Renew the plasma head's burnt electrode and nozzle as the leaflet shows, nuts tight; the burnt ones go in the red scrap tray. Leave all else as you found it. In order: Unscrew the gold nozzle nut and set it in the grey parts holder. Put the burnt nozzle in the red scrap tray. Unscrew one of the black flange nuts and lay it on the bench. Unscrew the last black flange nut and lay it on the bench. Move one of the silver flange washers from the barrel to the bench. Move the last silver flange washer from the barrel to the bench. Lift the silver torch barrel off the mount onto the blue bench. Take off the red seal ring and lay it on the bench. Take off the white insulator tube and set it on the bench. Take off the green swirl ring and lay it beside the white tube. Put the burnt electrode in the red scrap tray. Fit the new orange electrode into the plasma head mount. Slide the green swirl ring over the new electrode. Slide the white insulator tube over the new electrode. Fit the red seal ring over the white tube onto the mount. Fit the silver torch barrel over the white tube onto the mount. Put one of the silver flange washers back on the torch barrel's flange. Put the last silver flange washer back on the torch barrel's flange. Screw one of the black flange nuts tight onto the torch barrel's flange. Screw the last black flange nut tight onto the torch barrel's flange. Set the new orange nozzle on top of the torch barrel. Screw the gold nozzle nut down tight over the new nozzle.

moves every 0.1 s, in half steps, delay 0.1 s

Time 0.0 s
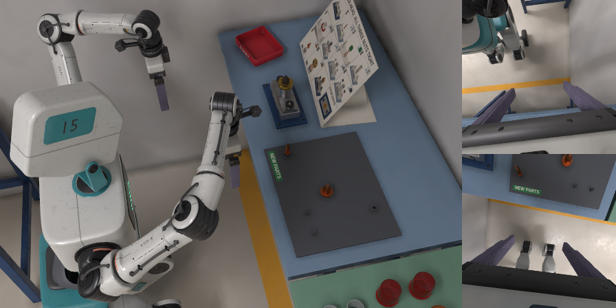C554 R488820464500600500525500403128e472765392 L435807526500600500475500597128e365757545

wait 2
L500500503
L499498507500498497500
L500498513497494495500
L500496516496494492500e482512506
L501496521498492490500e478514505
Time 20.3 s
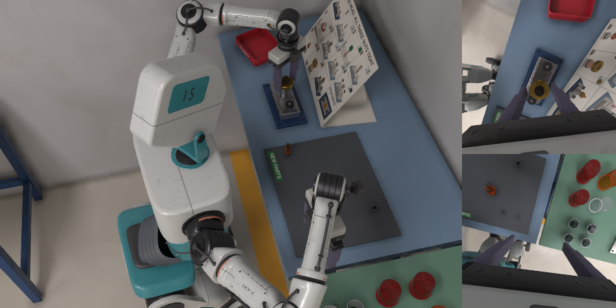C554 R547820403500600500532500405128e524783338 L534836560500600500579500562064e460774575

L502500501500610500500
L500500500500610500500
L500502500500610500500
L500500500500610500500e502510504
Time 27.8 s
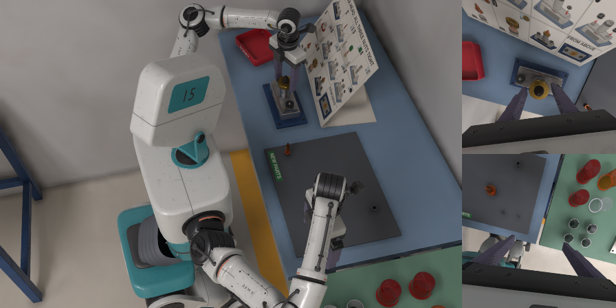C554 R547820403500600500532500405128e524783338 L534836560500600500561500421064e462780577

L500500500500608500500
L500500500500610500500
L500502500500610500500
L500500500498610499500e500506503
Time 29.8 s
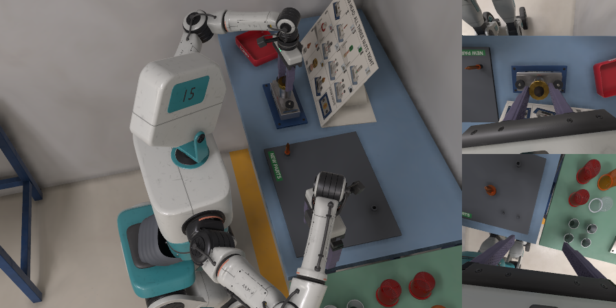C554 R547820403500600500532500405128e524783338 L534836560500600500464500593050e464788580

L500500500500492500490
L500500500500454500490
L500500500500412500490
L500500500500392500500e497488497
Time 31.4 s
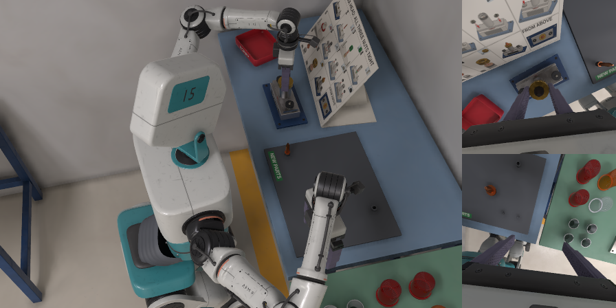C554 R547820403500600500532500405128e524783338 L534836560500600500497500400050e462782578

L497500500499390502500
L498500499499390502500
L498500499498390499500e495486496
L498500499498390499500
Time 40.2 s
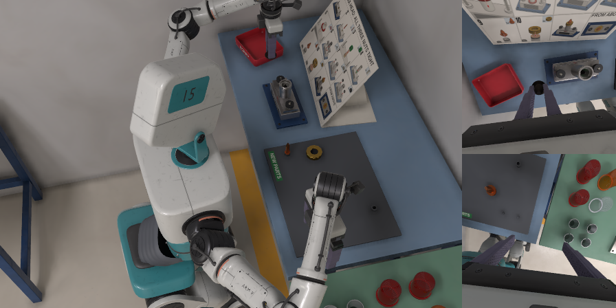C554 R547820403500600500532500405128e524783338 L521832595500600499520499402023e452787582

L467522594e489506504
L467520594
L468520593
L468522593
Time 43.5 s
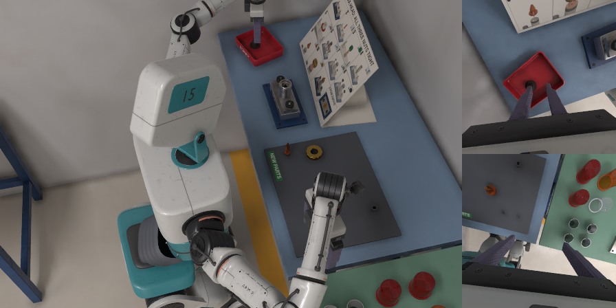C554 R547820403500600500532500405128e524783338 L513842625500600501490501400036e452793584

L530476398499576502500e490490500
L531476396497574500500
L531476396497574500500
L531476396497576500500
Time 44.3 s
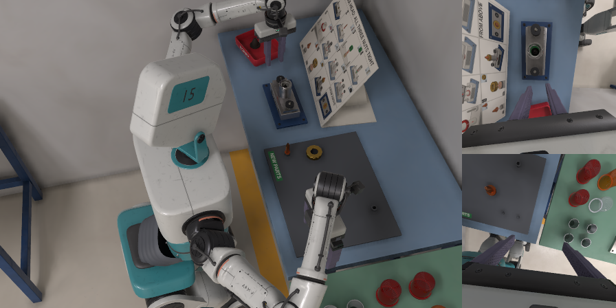C554 R547820403500600500532500405128e524783338 L525832583500600501408501462036e454788582

L532490394497574500500e541480482
L531498396497574500500
L530508398499574502500
L529520405500574500500
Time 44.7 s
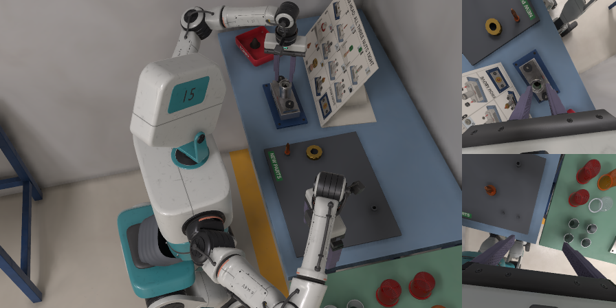C554 R547820403500600500532500405128e524783338 L533830557500600500403500525036e463783578

L521548437498570499500
L508574471497562500500
L501566493497536500500e501524508
L500542500
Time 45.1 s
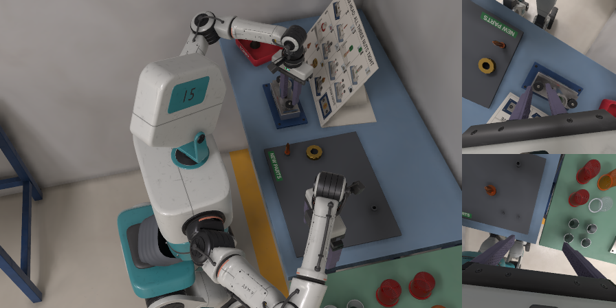C554 R547820403500600500532500405128e524783338 L537842545499600500426499568036e470787576

L500524500
L500518500500500500500
hold
hold
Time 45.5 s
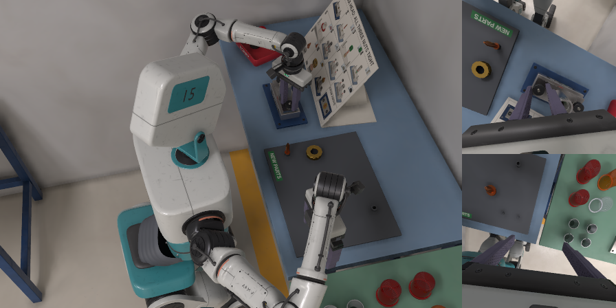C554 R547820403500600500532500405128e524783338 L537847545500600500428500569036e470789577

hold
L500500500500500500464
hold
hold
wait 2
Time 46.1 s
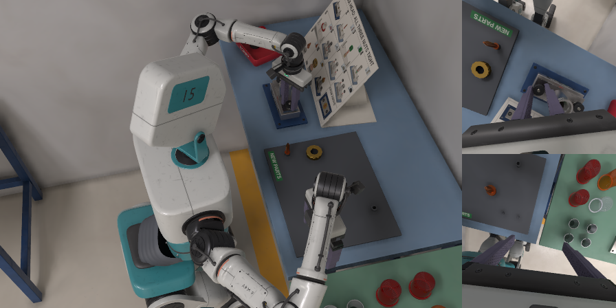C554 R547820403500600500532500405128e524783338 L537847545500600500428500569030e470789577

hold
L499500502500474500500
L499500502500430500500
L499500502500400500500e497488497
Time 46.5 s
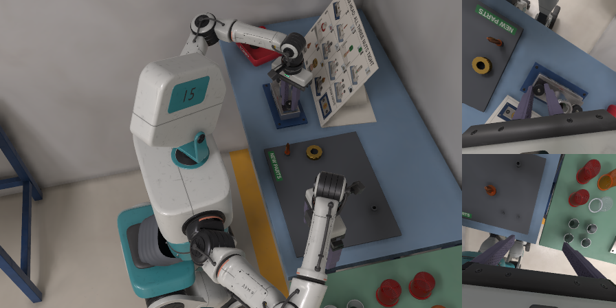C554 R547820403500600500532500405128e524783338 L537847545500600500418500558028e470789577

L499500502500390500500
L499500502500388500500
L499500502500388500500
L499500502500390500500e497486497
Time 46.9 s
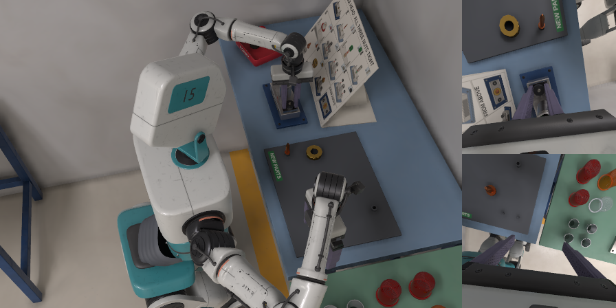C554 R547820403500600500532500405128e524783338 L537847545500600500400500490028e469787577

L497500503500390500500
L497500503500388500500
L496500502500388500500
L496500502502388501500e497484495
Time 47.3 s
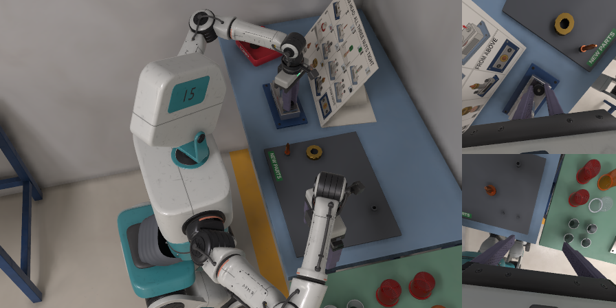C554 R547820403500600500532500405128e524783338 L537847545500600500449500414028e469785577

L497500500500390503500
L497500500499390502500
L497500500500388500500e497484495
L497500500500388500500
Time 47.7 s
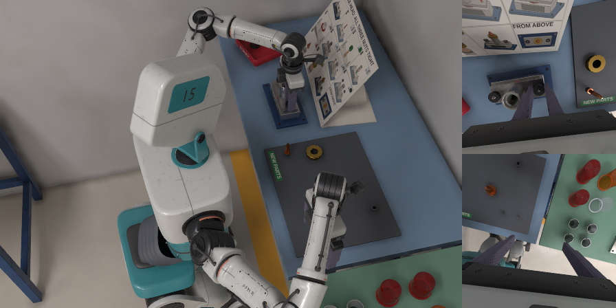C554 R547820403500600500532500405128e524783338 L537847545500600500529500404028e468782576

L497500500500390500500
L496500499499390502500
L496500499499388502500e498482493
L498500499500388500500
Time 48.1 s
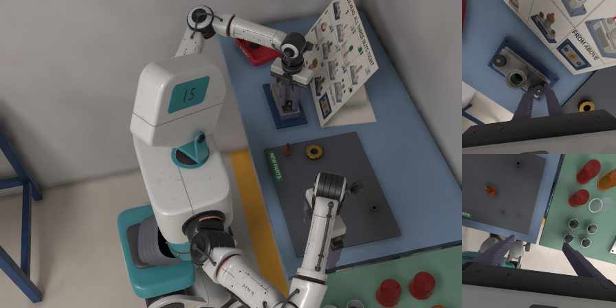C554 R547820403500600500532500405128e524783338 L537847546500600500591500457028e468779575

L498500499500390500500
L498500499500392500500
L498500499500396500500e498482490
L498500499500422500510
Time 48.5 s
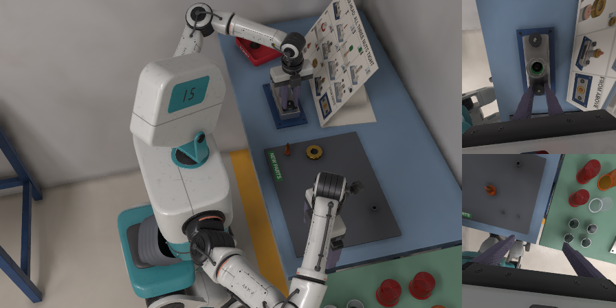C554 R547820403500600500532500405128e524783338 L537847546500600500593500538028e467776573

L498500499500464500508
hold
hold
hold
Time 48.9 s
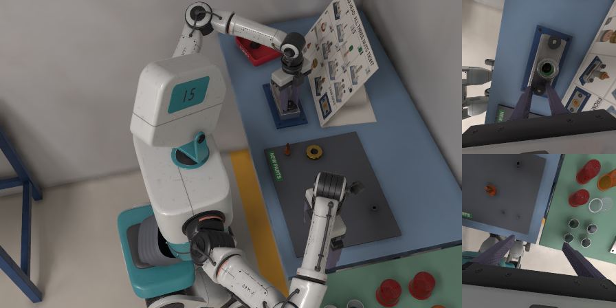C554 R547820403500600500532500405128e524783338 L537847545500600500580500560037e467774572

hold
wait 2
L500500500500546500500
L500500500500592500500
L502500501500608500500
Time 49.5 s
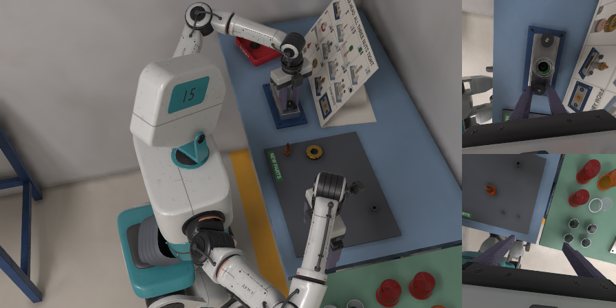C554 R547820403500600500532500405128e524783338 L537847545500600500592500539036e467775573

L500500500500610500500e503512505
L500500500500610500500
L500500500500610500500
L500500500500610500500
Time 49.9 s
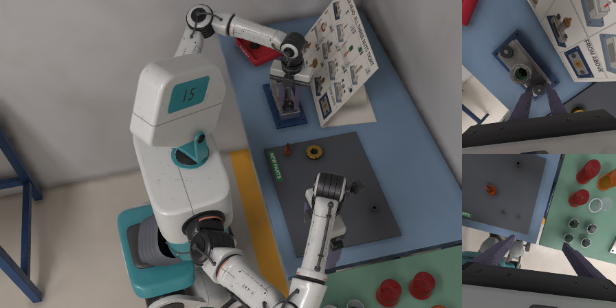C554 R547820403500600500532500405128e524783338 L537847545500600500595500468036e468778574

L500500500500610500500e502510504
L500500500500610500500
L500500500500610500500
L500502500500608500500
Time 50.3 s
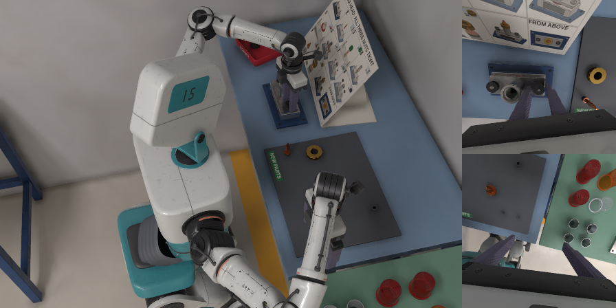C554 R547820403500600500532500405128e524783338 L537846545500600500540500408036e468781575

L500500500500608500500e500508503
L500500500500610500500
L500500500500610500500
L500500500500610500500
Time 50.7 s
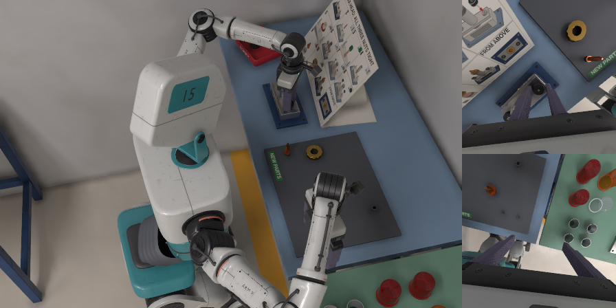C554 R547820403500600500532500405128e524783338 L537847545500600500450500414036e469784576

L500500500500610500500e502506501
L500500500499610502500
L500500500500610500500
L500500500500610500500
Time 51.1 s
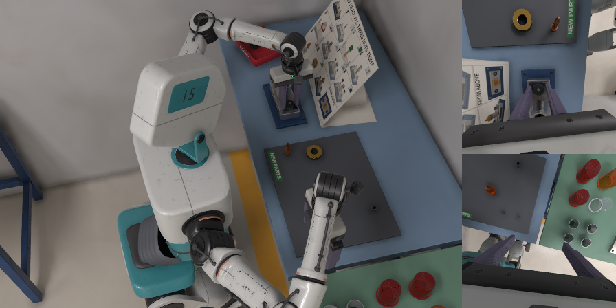C554 R547820403500600500532500405128e524783338 L537846545500600500402500479036e469786577

L500500500500610500500e502506501
L500500500500610500500
L500500500500608500500
L500500500500608500500
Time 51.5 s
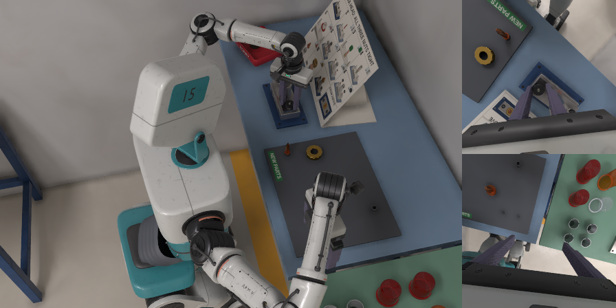C554 R547820403500600500532500405128e524783338 L537846545500600500413500550036e469788577

L502500501500610500500e503504500
L500500500502610501500
L500500500500604500500
L500502500500572500500
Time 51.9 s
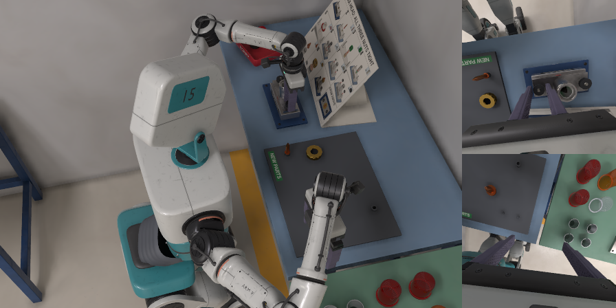C554 R547820403500600500532500405128e524783338 L537846545500600500488500599036e470790578

L500500500500536500464
L500500500500514500500
hold
hold
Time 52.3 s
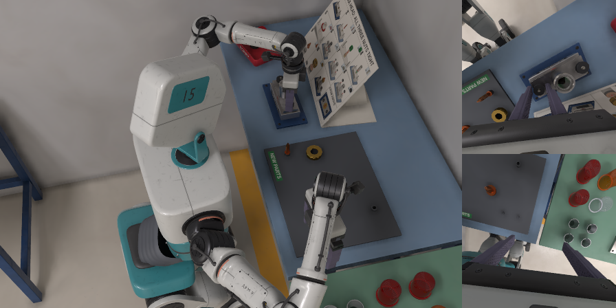C554 R547820403500600500532500405128e524783338 L537847545500600500514500599036e470792578

hold
hold
L500498500501492498500
L500498500501454498500
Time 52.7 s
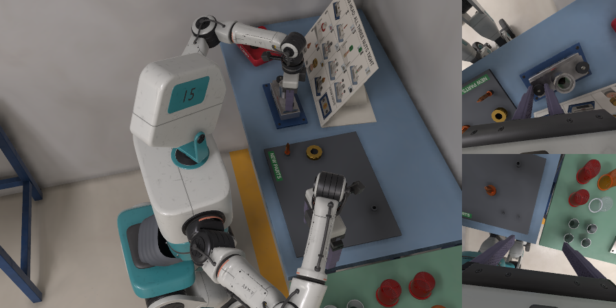C554 R547820403500600500532500405128e524783338 L537847545500600500513500599028e470792578

L500498500500412500500e500488497
L500498500502394501500
L499498502502392501500
L500498503500390500500e500488497
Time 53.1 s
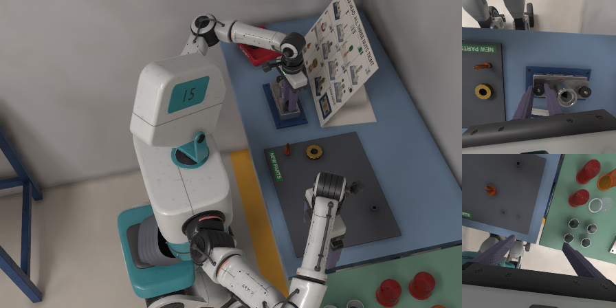C554 R547820403500600500532500405128e524783338 L537847545500600500451500587028e470790578

L500498503502390501500
R500500500 L500498503502390501500
L499498502500390500500e498486496
L499498502500390500500
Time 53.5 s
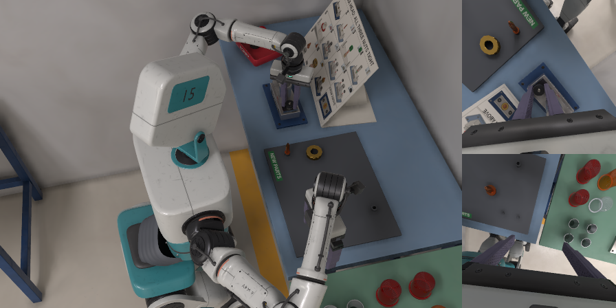C554 R547820403500600500532500405128e524783338 L537847545500600500403500523028e470788577

L499498502500390500500
L499498502500390500500
L497498503499390502500e498486496
L497498503499390502500
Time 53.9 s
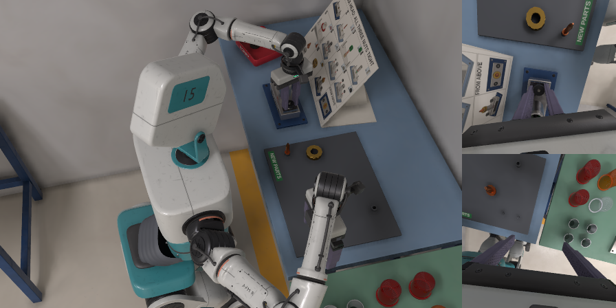C554 R547820403500600500532500405128e524783338 L537847545500600500418500443028e469786577

L497498503502390501500
L497498503502390501500
L497498500499390502500e497484495
L497498500499390502500
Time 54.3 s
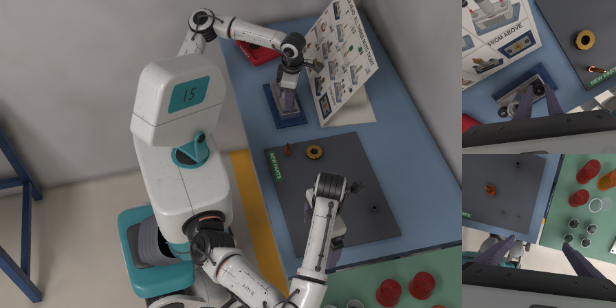C554 R547820403500600500532500405128e524783338 L537847545500600500487500401028e469784576

L497498500499390502500
L497498500499390502500
L497498500500390500500e497484495
L497498500500390500500
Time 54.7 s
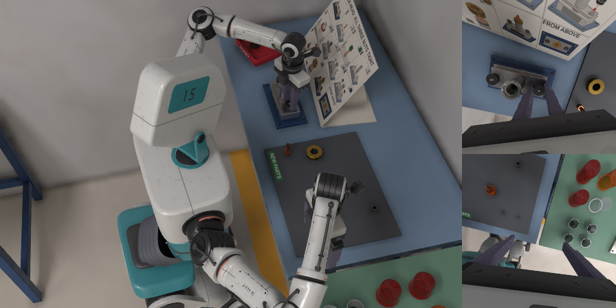C554 R547820403500600500532500405128e524783338 L537847546500600500565500424028e468781575

L497498500500390500500
L497498500500390500500e498482493
L498498499499390502500
L498498499500390500500
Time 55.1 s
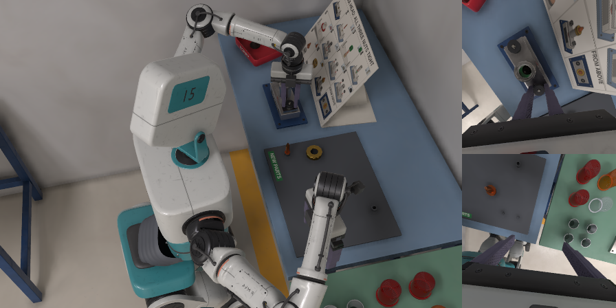C554 R547820403500600500532500405128e524783338 L537846546500600500600500497028e467777574

L498498499500394500500
L498498499500418500500e499484492
L498498499500448500510
L500498500500474500508
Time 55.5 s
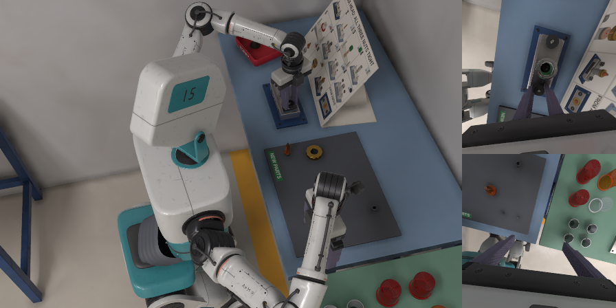C554 R547820403500600500532500405128e524783338 L537846546500600500579500561028e467774573

hold
hold
hold
hold
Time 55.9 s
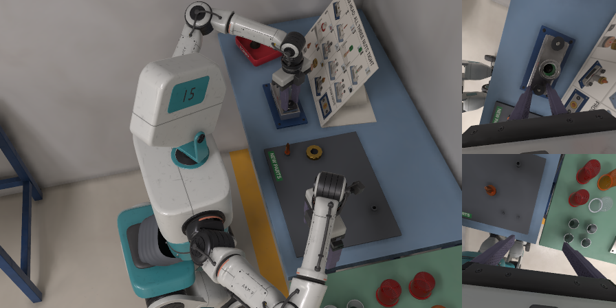C554 R547820403500600500532500405128e524783338 L537846546500600500575500566036e467774572

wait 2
L500502500500546500500
L500500500500594500500
L499500502500610500500
L500500500500610500500e501512506
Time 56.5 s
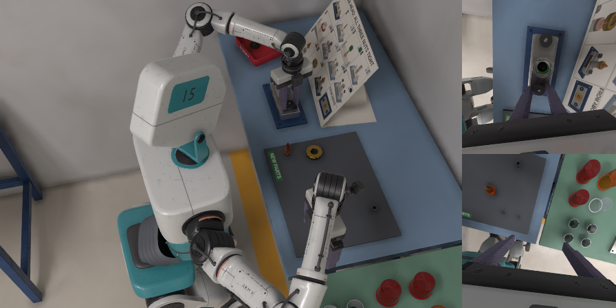C554 R547820403500600500532500405128e524783338 L537846545500600500589500546036e467776573

L500500500500610500500
L500500500500608500500
L500502500500608500500
L500500500500610500500e503510503
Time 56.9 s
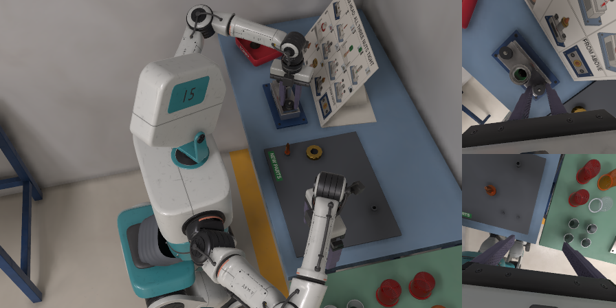C554 R547820403500600500532500405128e524783338 L537846546500600500594500465036e468779575

L500500500500610500500
L500500500500610500500
L500500500500610500500
L500500500500610500500e503508503
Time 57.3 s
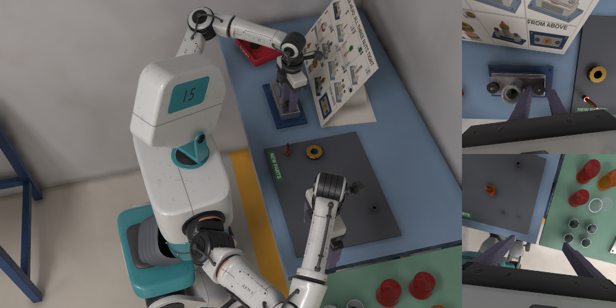C554 R547820403500600500532500405128e524783338 L537846546500600500528500404036e468782576

L500500500500610500500
L500500500500610500500
L500500500500610500500
L500500500500608500500e500508503
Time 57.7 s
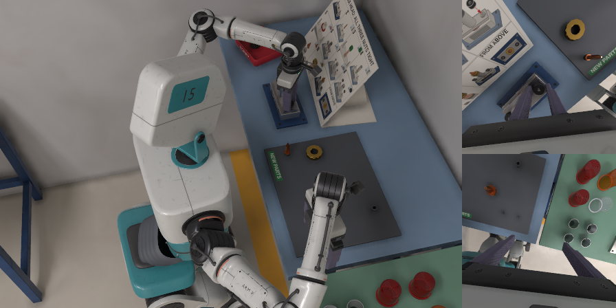C554 R547820403500600500532500405128e524783338 L537846545500600500457500410036e469785576

L500500500499608502500
L500500500500610500500
L500500500500610500500e500508503
L500500500500610500500
